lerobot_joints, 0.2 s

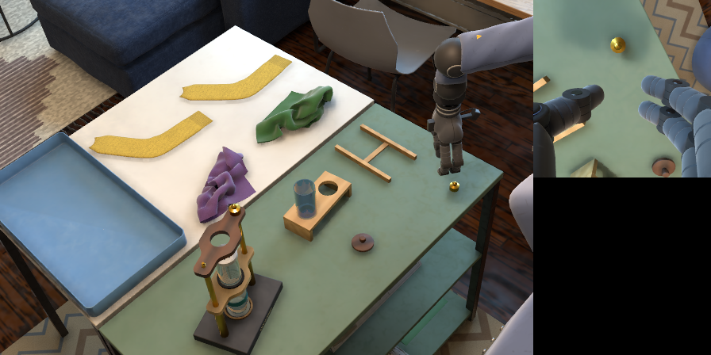R joints 118 52 -131 110 -68 10 -10, 691 -397 139, -1 0 -100, -90 44 0, 38, tips 0 -31 177, 15 29 178, -15 30 178. Torso joints 678. Camera -234 614 1576, 60 -31 -73, -56 -82 -11
{"j1.pos": 117.9, "j2.pos": 52.0, "j3.pos": -130.9, "j4.pos": 109.7, "j5.pos": -68.2, "j6.pos": 10.3, "j7.pos": -10.4, "grip.pos": 25, "thumb_x.pos": 0.0, "thumb_y.pos": -30.9, "thumb_z.pos": 176.5, "index_x.pos": 15.2, "index_y.pos": 29.2, "index_z.pos": 177.5, "middle_x.pos": -15.2, "middle_y.pos": 29.6, "middle_z.pos": 178.3, "t1.pos": 677.7}

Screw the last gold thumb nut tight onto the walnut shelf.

{"j1.pos": 114.7, "j2.pos": 55.1, "j3.pos": -129.6, "j4.pos": 108.4, "j5.pos": -68.7, "j6.pos": 7.6, "j7.pos": -14.1, "grip.pos": 25, "thumb_x.pos": 0.0, "thumb_y.pos": -30.9, "thumb_z.pos": 176.6, "index_x.pos": 15.2, "index_y.pos": 29.0, "index_z.pos": 177.5, "middle_x.pos": -15.2, "middle_y.pos": 29.5, "middle_z.pos": 178.3, "t1.pos": 677.4}
